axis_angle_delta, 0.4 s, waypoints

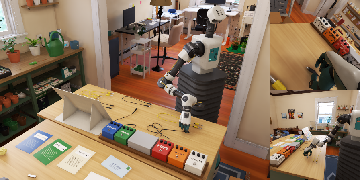R 356 -422 15, 0 0 -100, 78 -63 0, 10, tips 17 29 106, 18 65 108, 6 43 74, -10 41 66, -21 39 60. Base. Camera 1379 -1299 1051, -80 37 -48, 42 91 0

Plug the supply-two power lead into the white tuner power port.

position: 0.1 0.0 -1.7; rotation: 0.61 -0.20 0.77 0.6; gripper: 1.1; thumb: 0.0 0.0 0.0; index: 0.0 0.0 0.0; middle: 0.0 0.0 0.0; ring: 0.0 0.0 -0.1; little: 0.0 0.0 0.0
base: 0.0 0.0 0.0
